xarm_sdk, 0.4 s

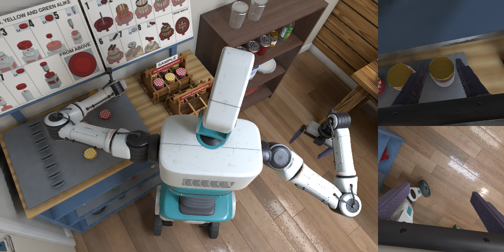R 190 -484 1007, 0 0 -100, -50 -86 0, 128. L 512 487 914, 56 35 -75, 54 -84 0, 61. Base. Camera -311 116 2054, 48 -5 -88, 4 -100 8
right.set_servo_cartesian([190.4, -483.9, 1007.3, -179.8, 0.0, -30.2])
right.set_gripper_position(850)
left.set_servo_cartesian([511.6, 487.2, 914.2, -179.9, -41.3, 32.4])
left.set_gripper_position(408)
base.move(0.0, 0.0, 0.0)

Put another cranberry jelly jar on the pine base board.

right.set_servo_cartesian([190.3, -483.9, 1007.3, -179.8, 0.0, -30.2])
left.set_servo_cartesian([511.6, 487.0, 914.4, -179.9, -41.3, 32.1])
left.set_gripper_position(388)
